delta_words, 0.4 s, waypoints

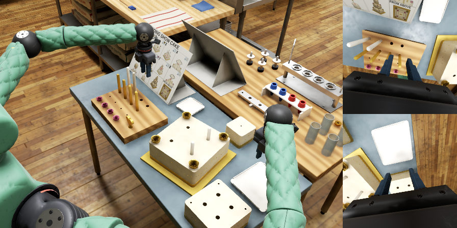R 347 919 794, 0 100 1, 58 1 -81, 49. L -112 916 1340, 0 100 -1, 58 -1 -81, 36. Base. Camera 1151, 1 66 75, 100 -1 0

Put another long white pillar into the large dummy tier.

R right 0 L left 62 down 12 away 72 tipaway 1 B500500500
